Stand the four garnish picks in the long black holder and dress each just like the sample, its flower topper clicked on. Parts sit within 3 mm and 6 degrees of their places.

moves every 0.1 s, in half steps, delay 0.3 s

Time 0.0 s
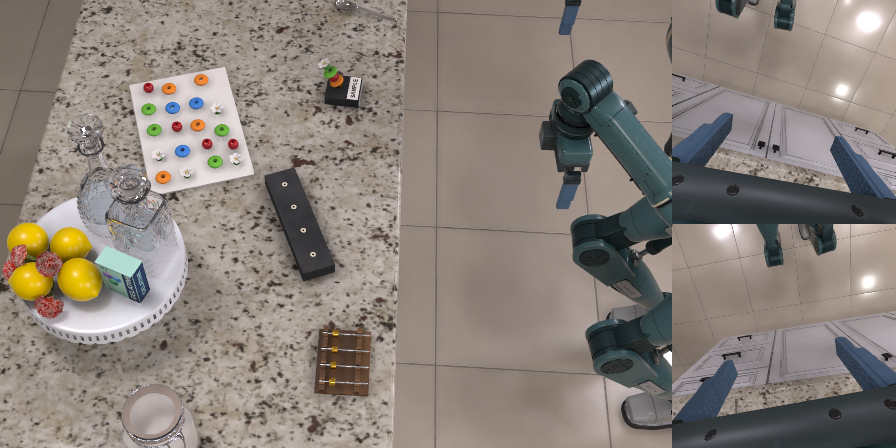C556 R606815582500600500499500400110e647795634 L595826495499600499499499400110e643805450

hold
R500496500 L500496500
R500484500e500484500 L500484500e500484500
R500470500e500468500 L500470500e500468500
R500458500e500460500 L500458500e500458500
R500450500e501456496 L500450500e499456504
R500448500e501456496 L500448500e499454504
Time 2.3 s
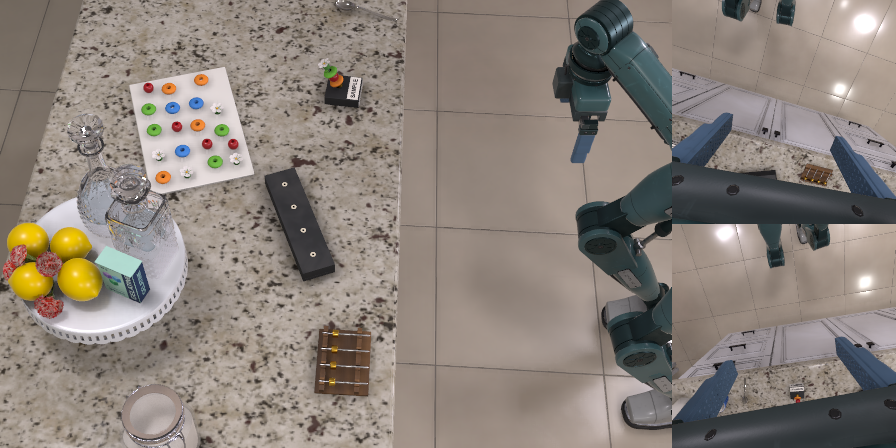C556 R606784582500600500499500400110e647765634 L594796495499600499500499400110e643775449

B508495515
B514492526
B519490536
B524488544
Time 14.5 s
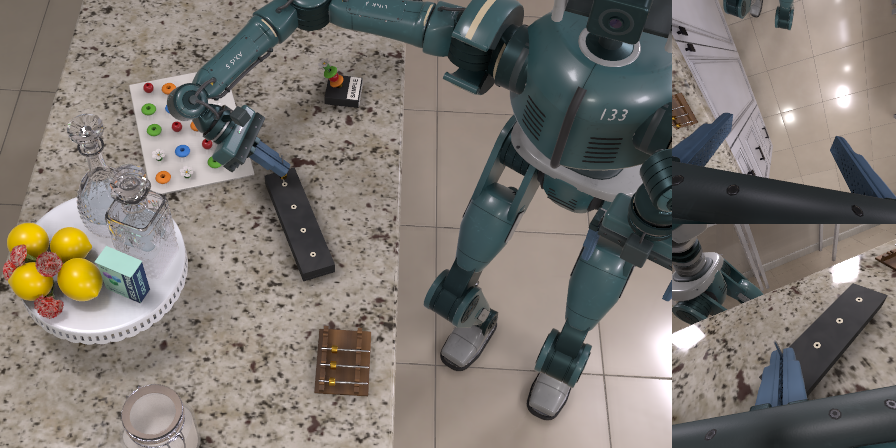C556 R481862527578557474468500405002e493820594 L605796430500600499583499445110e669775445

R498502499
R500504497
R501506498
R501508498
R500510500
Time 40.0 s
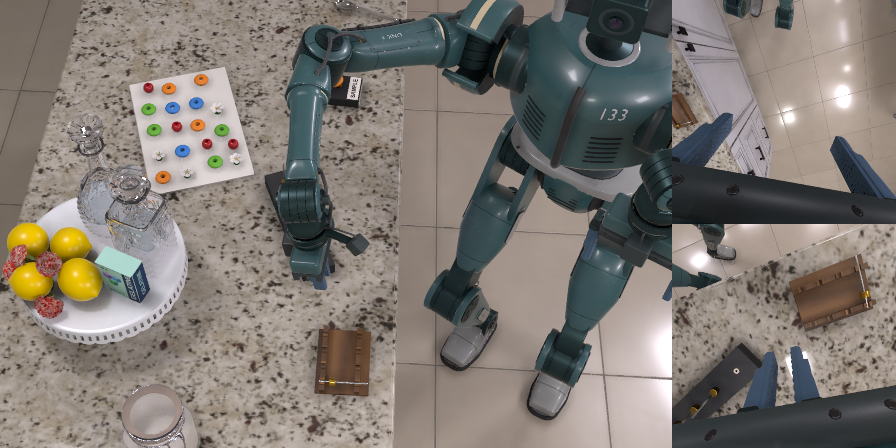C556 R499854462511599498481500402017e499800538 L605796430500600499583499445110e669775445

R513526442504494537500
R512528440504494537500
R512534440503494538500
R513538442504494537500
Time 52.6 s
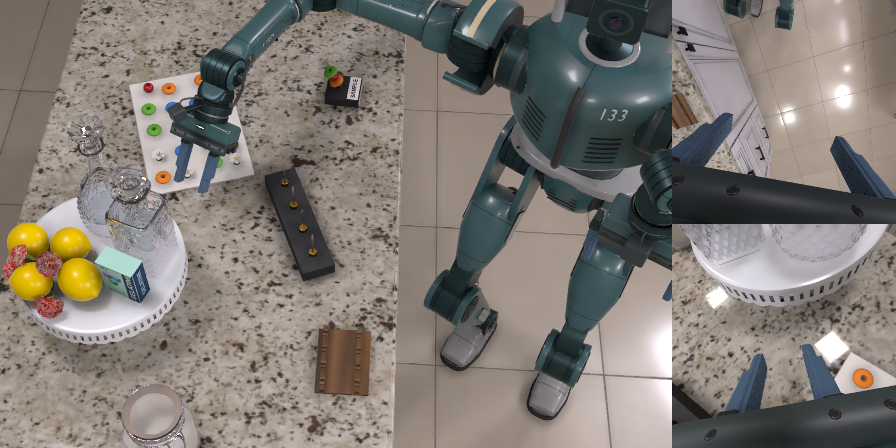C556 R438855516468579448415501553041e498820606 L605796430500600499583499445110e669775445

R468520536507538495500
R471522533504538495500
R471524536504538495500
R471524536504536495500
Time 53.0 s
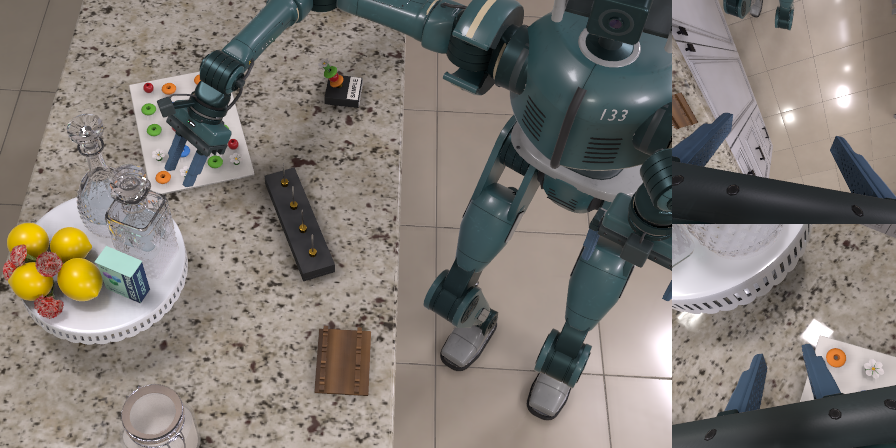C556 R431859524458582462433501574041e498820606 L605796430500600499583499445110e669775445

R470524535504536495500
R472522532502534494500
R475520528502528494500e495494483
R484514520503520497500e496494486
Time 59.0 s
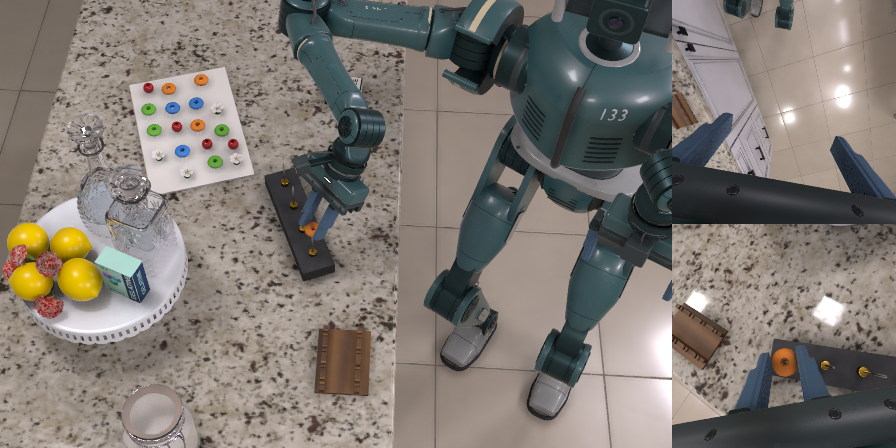C556 R492853489461586468437500577027e490811577 L605796430500600499583499445110e669775445

R500550500
R500548500500498500500
R500540500
R500528500
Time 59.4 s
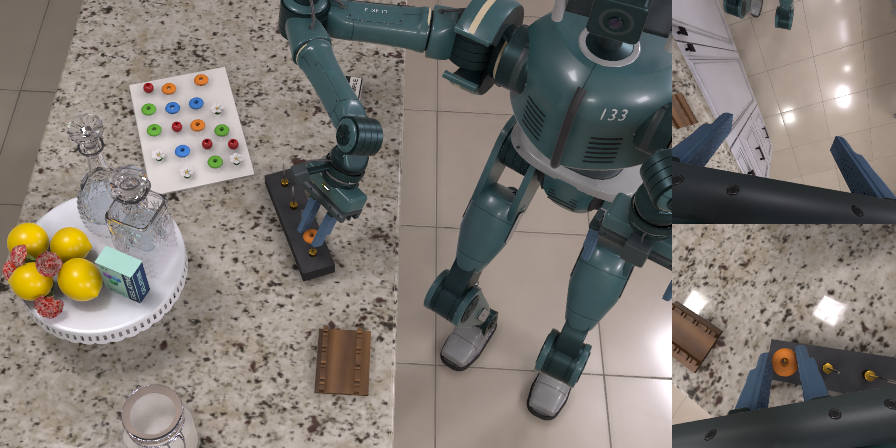C556 R491859489461587468437500577027e490813577 L605796430500600499583499445110e669775445

R500516500
hold
R500502500500500500514
R500500500500500500510
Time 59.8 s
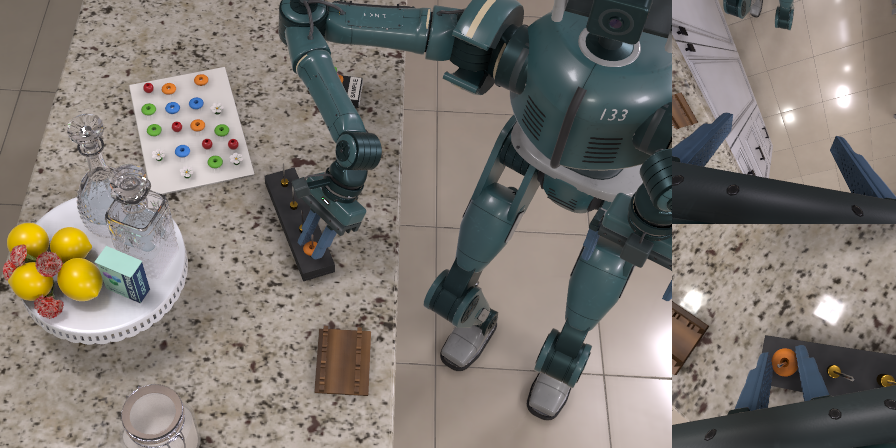C556 R491868489461587468436500577027e490816577 L605796430500600499583499445110e669775445

hold
hold
hold
hold
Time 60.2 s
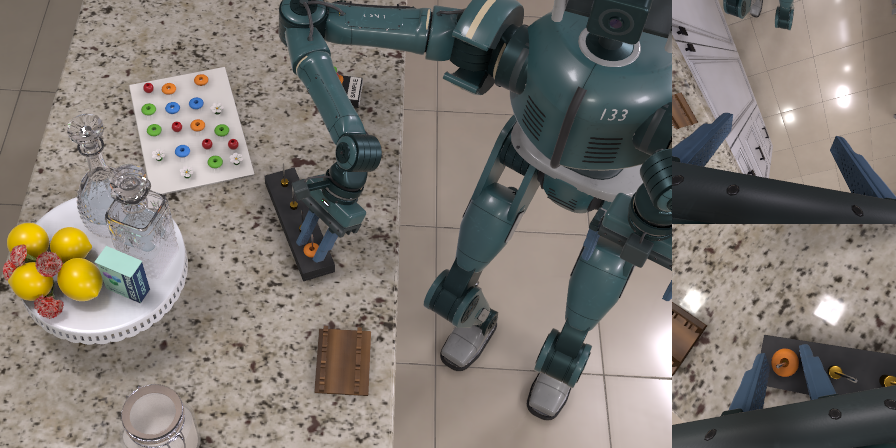C556 R491869489461586468436500577037e490816577 L605796430500600499583499445110e669775445

R502478501
R502452504e501482508
R501426511e503472515
R495418522500496500495
R478440547500488500500
R459472570501482498500
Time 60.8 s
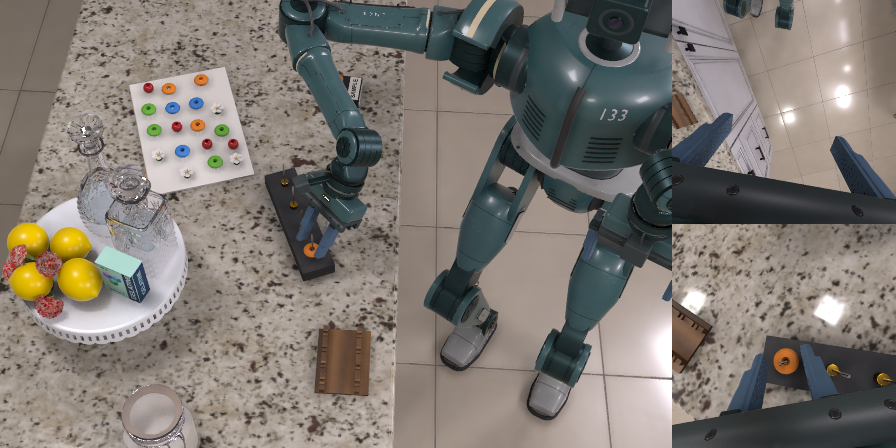C556 R491864489461586468436500577037e490815578 L605796430500600499583499445110e669775445

R448496584501478498500
R448504587500476500500
R446506587500476500500
R444508586500478500500
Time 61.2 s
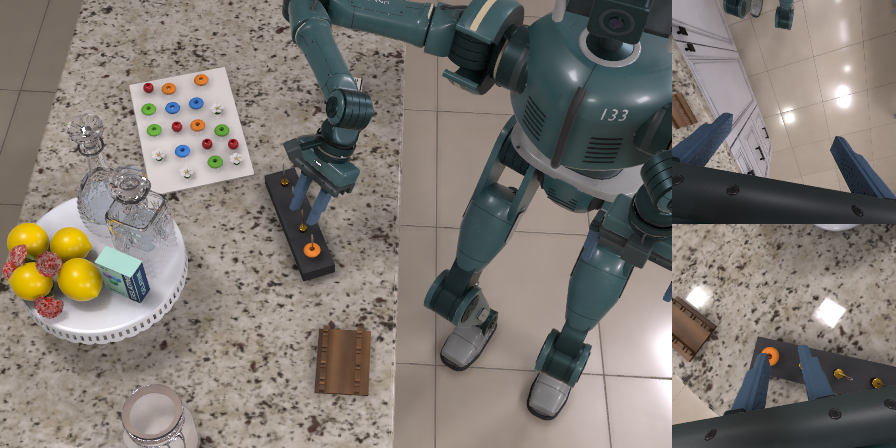C556 R487851499464587465430500572032e492814590 L605796429500600499583499445110e669775445

R444512586500478500500
R449516582502476501500e548528564
R452522582502478501500e546530555
R452528582500478500500e542526544
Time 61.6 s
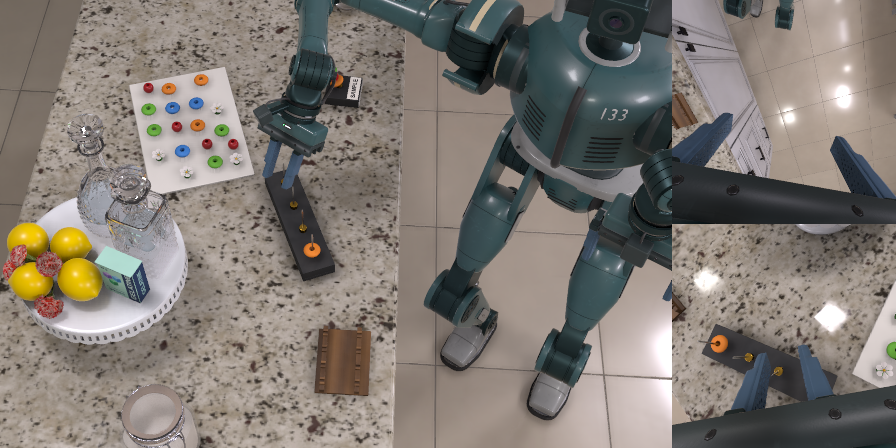C556 R475852517471587459419501558032e502821612 L605796430500600499583499445110e669775445

R451538584500478500500e538520536
R452542579502478501500
R458542569502482501500
R465540559500486500500
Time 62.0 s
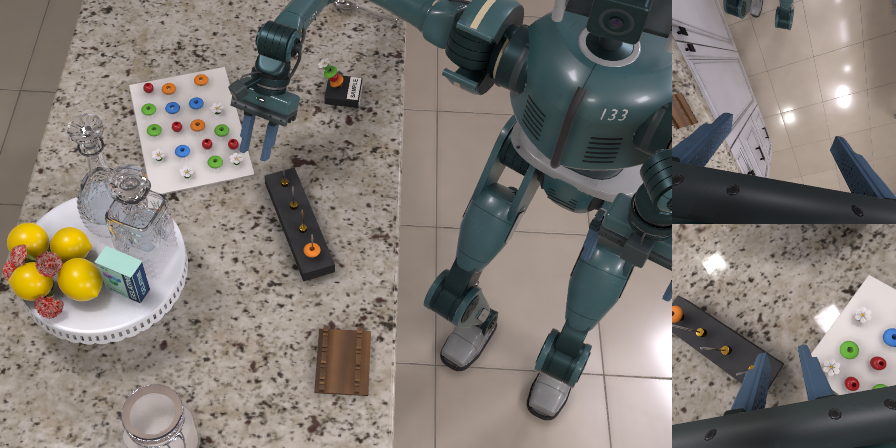C556 R465857535479587455410501544032e512827625 L605796430500600499583499445110e669775445

R476528542500490500500
R486516527502492501500
R493506512
hold
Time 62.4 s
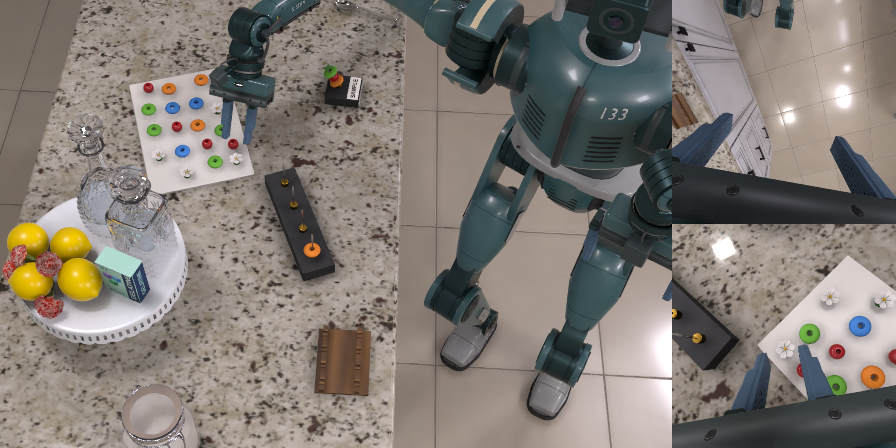C556 R456866550485587452405501531032e517829629 L605796430500600499583499445110e669774445

hold
hold
R500514503
R499528504
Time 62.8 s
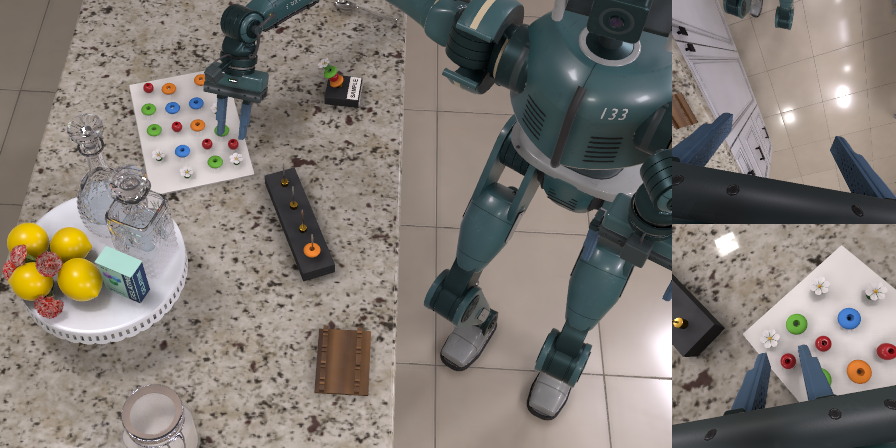C556 R453868554486587452404500528032e518829630 L605796430500600499583499445110e669774445

R499536504e505506504
R499532502e503508503
R498524499
R498514499
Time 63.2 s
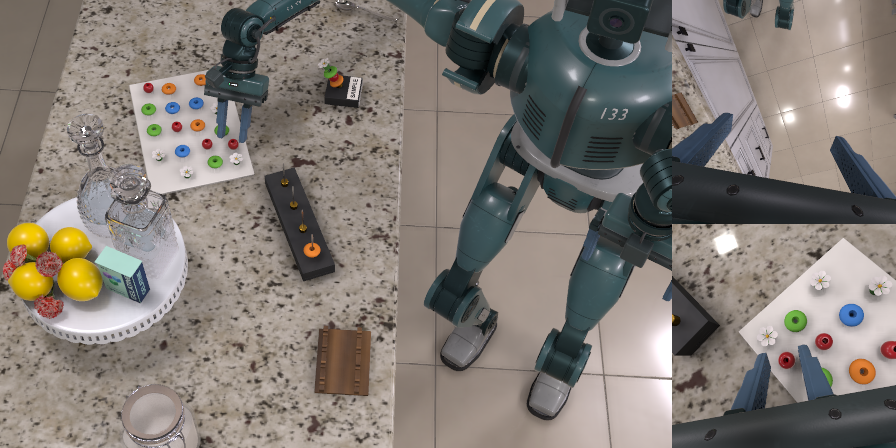C556 R453872555486587452404500528032e518829630 L605796430500600499583499445110e669774445

hold
hold
R500500500500500500480
hold
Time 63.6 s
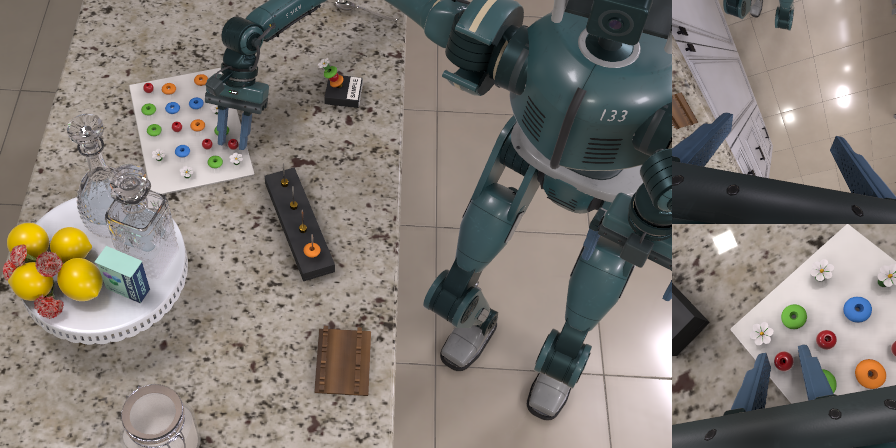C556 R453876555486587452404500528032e518830630 L605796430500600499583499445110e669775445

hold
hold
R500496500
R500480500
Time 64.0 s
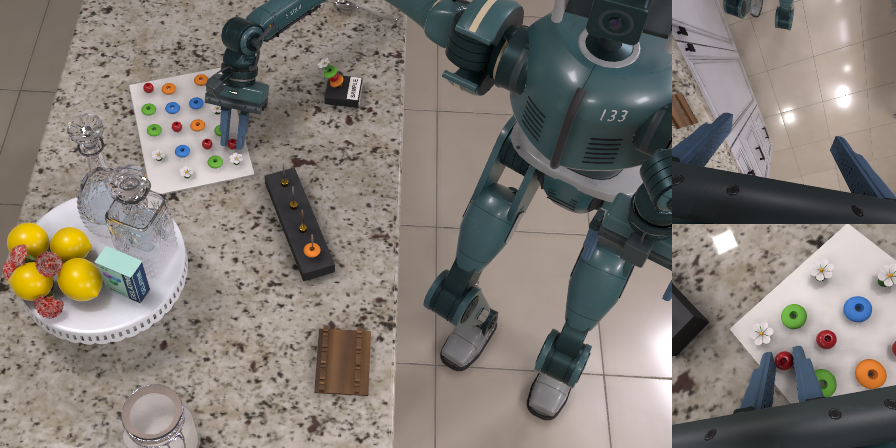C556 R453876555486587452404500528020e518830630 L605796430500600499583499445110e669775445

R500462500500500500492
R503460500
R501468498
R500484500
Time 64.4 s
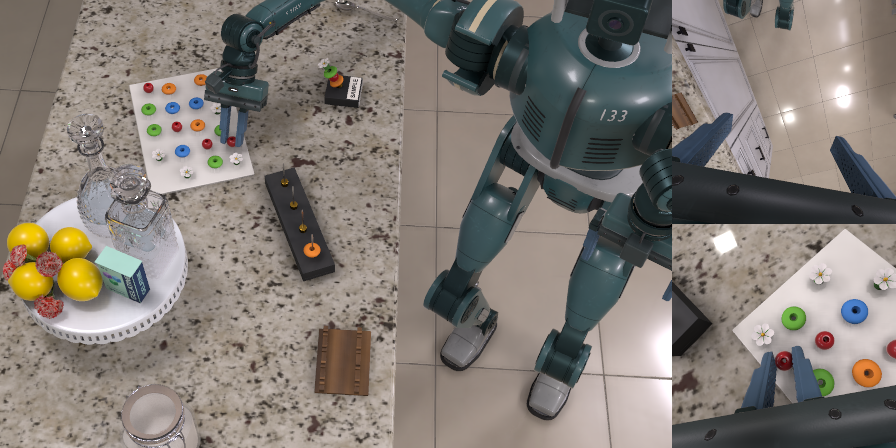C556 R453873555486587452404500528019e518830630 L605796430500600499583499445110e669775445

hold
hold
hold
hold
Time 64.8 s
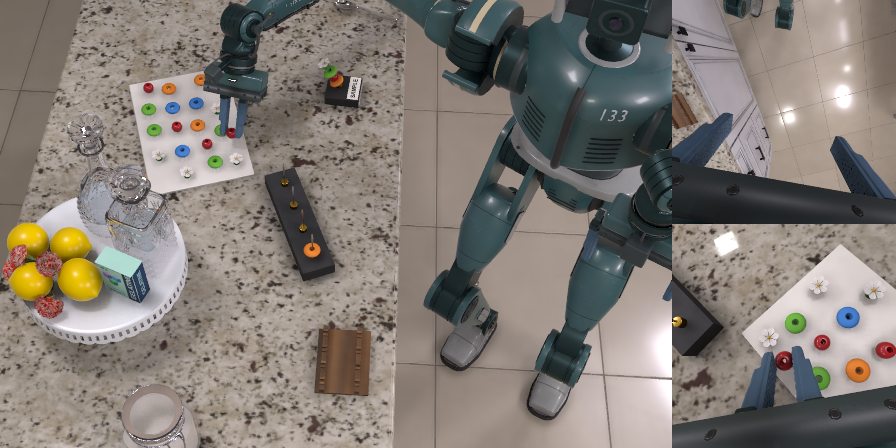C556 R453868555486587452404500528019e518829630 L605796430500600499583499445110e669775445

hold
R511486483500504500500
R522470463500510500500
R531454443500514500500e486496489
R535446431500516500500e475494477
R541446423500518500500e468488472
R548454421498520499500e465484467
